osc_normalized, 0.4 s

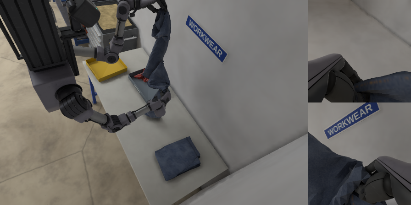R 672 -105 1280, 16 88 -44, 97 -6 24, 0, tips 22 60 116, 23 81 129, 5 50 127, -13 68 122, -33 69 110. L 656 47 1842, 76 -49 -42, -36 23 -91, 3, tips 14 -32 124, 21 -50 126, 5 -50 127, -11 -46 121, -28 -48 109. Base. Camera 16 -784 2415, 39 43 -81, 86 -49 16

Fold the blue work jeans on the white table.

[-0.024, -0.191, 0.318, -0.009, -0.175, -0.019, 1.00, 0.001, -0.006, 0.007, 0.000, 0.000, 0.000, 0.000, 0.000, 0.000, 0.000, 0.000, 0.000, 0.000, 0.000, 0.000, 0.000, 0.005, -0.001, 0.000, 0.000, 0.000, 1.00, 0.000, 0.000, 0.000, 0.000, 0.000, 0.000, 0.000, 0.000, 0.000, 0.000, 0.000, 0.000, 0.000, 0.000, 0.000, 0.000, 0.000, 0.000]
